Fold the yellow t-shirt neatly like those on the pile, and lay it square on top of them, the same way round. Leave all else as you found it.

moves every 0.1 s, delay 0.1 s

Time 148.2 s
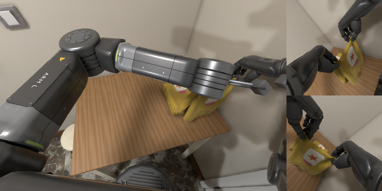C553 R585588337491598520458478588001t515541623i521557626m504557626r487551622l472552609e607608262 L554588329517597517467522408000t518464625i522446627m504450625r487453621l472451610e462550324

hold
hold
hold
hold
L498498498
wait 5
R499499499e504499496 L499500499e501509500
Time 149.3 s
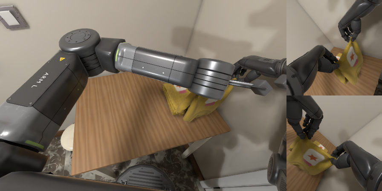C553 R585588337491598520458478588001t515541623i521556626m504557626r487551622l472552609e607608262 L554588328517597517467522408000t518464625i522446627m504450625r487453621l472451610e462550324

R499500499e507498495 Le502515500
Re507499495 L499501499t499478492e502514500
R499500499 L499501499e501512500
R498501499e505500495 L499501499e501512499
R498502499e506499494 L498501499e502513499
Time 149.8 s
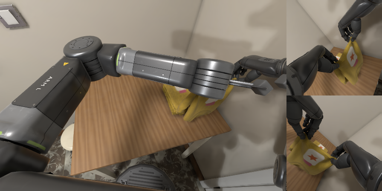C553 R585588337491598520458478588001t515541623i521556626m504557626r487551622l472552609e609607260 L554588328517597517467522408000t518464625i522446627m504450625r487453621l472451610e463555324

R499501499e506500495 L499501499e502513499
R499502499e505501496 L499503499e502513499
R499502499e505501496 L499503500e502513499
R499502499e505501496 L499503499e502514499
R499502500e505501496 L499503499e502514500
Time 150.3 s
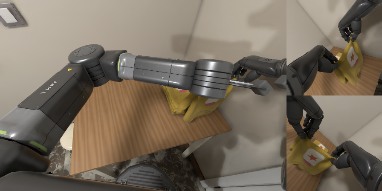C553 R585589336491598520458478588001t515541623i521556626m504557626r487551622l472552609e612605258 L554588328517597517467522408000t518464625i522446627m504450625r487453621l472451610e463561323

R499503500e505502496 L498503499e502514499
R499503499e505502496 L498503499e503514499
R498504499e505503496 L499504499e503514499
R498504499e505502496 L499504499e503514499
R499503499e505502496 L499504499e503513499
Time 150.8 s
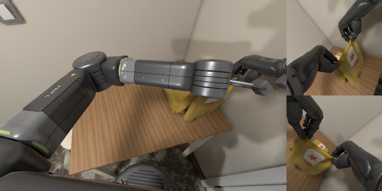C553 R585588336491598520458478588001t514541623i521556626m504557626r487551622l472552609e615603256 L554588327517597517467522408000t518464625i522446627m504450625r487453621l472451610e464566322

R499503499e505502497 L499504499e503513499
R499504499e504503497 L499504499e503514498
R499504499e504503497 L499504499e503514498
R499504499e504502496 L499504499e503513498
R499504499e505502496 L498504499e503514498
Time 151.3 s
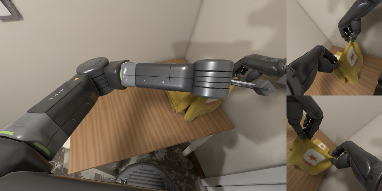C554 R585588335491598520459478588001t514541623i521556626m504557626r487551622l472552609e617601253 L554588327517597517467522408000t518464625i522446627m504450625r487453621l472451610e465570320

R499503500e505502497 L499503499e503513498
R498503500e504502497 L499504499e504513498
R499503499e504502497 L499504499e503513498
R499503499e504502496 L499503499e503512498
R499503499e504502496 L499503499e503512498
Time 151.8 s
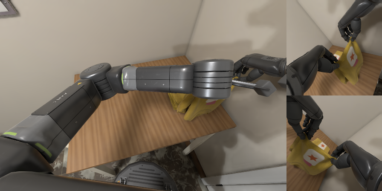C554 R585588334491598520458478588001t514541623i521556626m504557626r487551622l472552609e619599251 L554588326517597517467522408000t518464625i522446627m504450625r487453621l472451610e466574318

R499503499e504501496 L499503499e503512498
R498503499e504501497 L498503499e503511498
R498502499e504501497 L498502499e503511498
R500502500e503500497 L499503499e503511497
R500502500e503500497 L500503500e503510497
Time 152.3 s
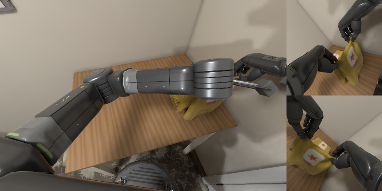C554 R585587333491598520458478588001t514541623i521556626m504557626r487551622l472552609e622597249 L553587325517597517467522408000t518464625i522446627m504450625r487453621l472451610e468578316

R500502500e503499497 L500502500e503509497
R499501500e504499497 Le503509497
R499500500e504499497 L499500500
R499500499e503499497 L499501500e503508497
R500501500e503498496 Le503509496
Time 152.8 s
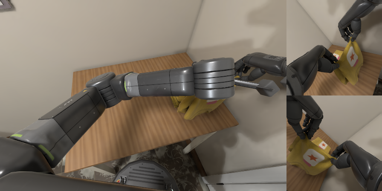C555 R585587333491598520458478588001t514541623i521556626m504557626r487551622l472552609e623595248 L554587324517597517467522408000t518464625i522446627m504450625r487453621l472451610e470581315

Re504497496
Le502505497
R502498499
hold
hold
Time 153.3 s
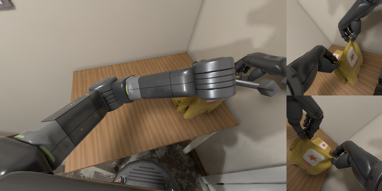C555 R585587333491598520458478588001t514541623i521556626m504557626r487551622l472552609e625593247 L554587324517597517467522408000t518464625i522446627m504450625r487453621l472451610e472584312

hold
hold
hold
hold
Re493510505
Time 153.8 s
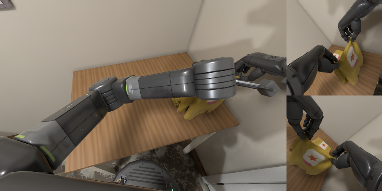C555 R585587333491598520458478588001t514541623i521556626m504557626r487551622l472552609e625594247 L554587324517597517467522408000t518464625i522446627m504450625r487453621l472451610e472584312

Re483520512
R500500500500501500500e477525517
Re475524519
R496498500500500499500e475521519
Re475518518
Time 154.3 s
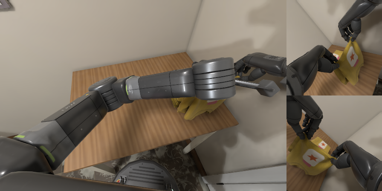C555 R585587333491597521459477589001t514541623i521556626m504557626r487551622l472552609e614603253 L553587324517597517467522408000t518464625i522446627m504450625r487453621l472451610e470584313

R499499499e482511512 L499499499
hold
hold
hold
hold
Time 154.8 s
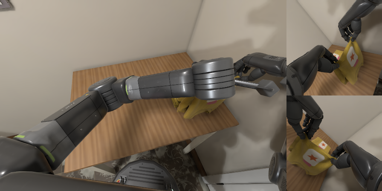C555 R585588333492597521459478588001t514541623i521556626m504557626r487551622l472552609e607608258 L554587324517597517467522408000t518464625i522446627m504450625r487453621l472451610e470584312

hold
hold
hold
hold
hold
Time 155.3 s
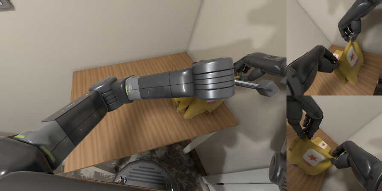C555 R585587333492597521459478588001t514541623i521556626m504557626r487551622l472552609e607608258 L553587324517597517467522408000t518464625i522446627m504450625r487453621l472451610e470584312

hold
hold
R499498502 L498499502
R498498505499500500500 L498499505499501499500e495495504
R497499507498500499500 L498499507498501499500e493492506
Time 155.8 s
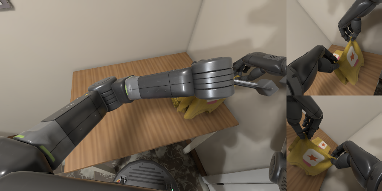C555 R585587334492598521459478588001t514541623i521556626m504557626r487551622l472552609e607608259 L553587325517597517467522408000t518464625i522446627m504450625r487453621l472451610e470584313

R497500508498500499500 L497499508498500499500e493492506
R498499508498500500500 L497499508498500499500e494492506
R497499508498500500500 L498500509498500499500e494493505
R497499509498500499500 L498500509498500499500e493493504
R497500509498500499500 L497500509498500499500e493493504
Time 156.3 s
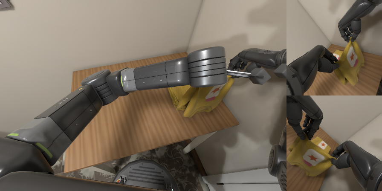C555 R584588338492598516459482589001t514541623i521556626m504557626r487551622l472552609e607605263 L553587330519597513467519407000t518464625i522446627m504450625r487453621l472451610e466580316

R497501509498500499500 L496501510498500499500e493493505
R497501510498500499500 L496501510497500500500e493493505
R497501511498500499500 L497501510497500499500e493493504
R497501510498500499500 L497501511498500499500e493494503
R496502510498500499500 L496502511498500499500e493497502
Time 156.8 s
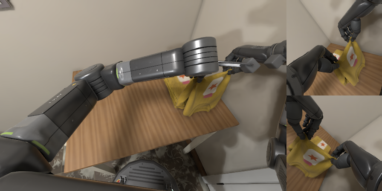C555 R583589344494599511458487590001t514541623i521556626m504557626r487551622l472552609e606603268 L552589335520598508467514407000t518464625i522446627m504450625r487453621l472451610e462577318

R496503511497500499500 L496503510497500499500
R496504512497500499500 L496505511496500499500
R497505511497500499500 L496505512497500499500
R497505511497500499500 L496506512497500499500
R496506511497500499500 L496506511497500499500
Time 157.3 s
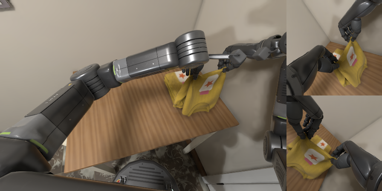C555 R582592350496600505458493590001t514541623i521556626m504557626r487551622l472552609e605600273 L550592342521598502467509406000t518464625i522446627m504450625r487453621l472451610e458577318

R495506512498501499500 L496506511497500499500
R496507511498501499500 L496507511497500499500
R496507511498500499500 L496508512498500499500
R496507511498500499500 L496508511498500499500
R496508511497500499500 L495508511498500499500
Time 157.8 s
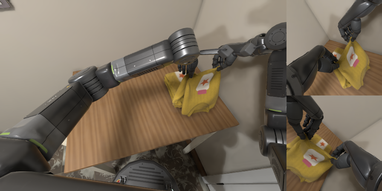C555 R580596356497600501458498591001t514541623i521556626m504557626r487551622l472552609e602599277 L549596348523597497467505406000t518464625i522446627m504450625r487453621l472451610e456579318

R496509511 L495509511497500499500
R496509511498500500500 L496509510497500499500
R496510510498500499500 L496510510
R496509510498500499500 L496510511498500499500
R496509510498500499500 L496510511
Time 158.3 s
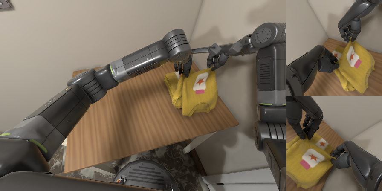C555 R579602362498600496458503591001t514541623i521556625m504557626r487551622l472552609e599597281 L548601354524597493467501405000t518464625i522446627m504450625r487453621l472451610e454581317

R495510511498500499500 L496510511498500499500
R496510510498500499500 L496510509498500499500
R497505505 L497506505
R498500501 L498500501
hold
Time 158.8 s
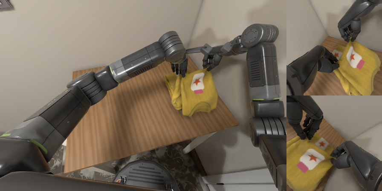C555 R577607367499600492458507590001t514541623i521556625m504557626r487551622l472552609e596596284 L546607359525596489467498405000t518464626i522446627m504450625r487453621l472451610e453583316

L499498499
hold
R499499500 L499499500
R499500502 L498501502499500501500
R498502503499500500500 L498502504498499501500
R497503504 L497503504498499500500
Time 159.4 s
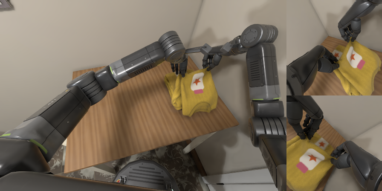C555 R577607368499600492458507591001t514541623i521556625m504557626r487551622l472552609e596596285 L546607360525596489467497405000t518464626i522446627m504450625r487453621l472451610e454583317

R497504505499500500500 L496504505498500499500
R497504505498500499500 L496504506
R496504506498500499500 L496504507499500499500
R496504507 L496505507498500499500
R496505508499500499500 L496506507
